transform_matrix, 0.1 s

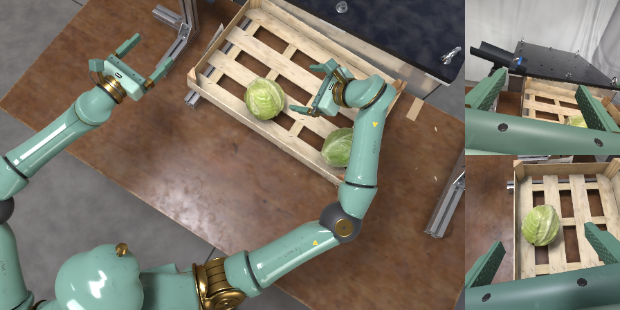R 575 -561 1051, 56 44 -70, 74 -65 19, 110. L 719 -197 1137, 61 -79 -2, -79 -62 1, 96. Camera 192 -272 1912, 28 -7 -96, -23 -97 0
right matrix: 0.375 0.739 0.560 0.575 0.624 -0.648 0.437 -0.561 0.685 0.186 -0.704 1.051; gripper: 0.110
left matrix: 0.021 -0.788 0.615 0.719 -0.012 -0.615 -0.788 -0.197 1.000 0.009 -0.022 1.137; gripper: 0.096

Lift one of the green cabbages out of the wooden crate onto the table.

right matrix: 0.375 0.740 0.558 0.575 0.624 -0.646 0.438 -0.561 0.685 0.184 -0.704 1.033
left matrix: 0.020 -0.789 0.614 0.718 -0.011 -0.614 -0.789 -0.196 1.000 0.009 -0.021 1.119
